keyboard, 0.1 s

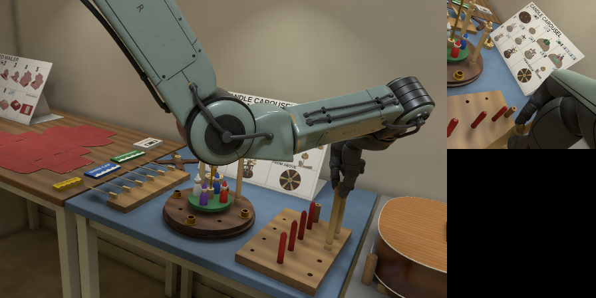R 286 342 767, -1 100 5, -12 -5 99, 7, tips 20 36 148, 21 72 150, 8 52 90, -13 48 79. Base. Camera 527, 2 34 94, 100 -7 0

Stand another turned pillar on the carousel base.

> x7 thumb 0 -2 0 index -1 1 -1 middle 0 0 -1
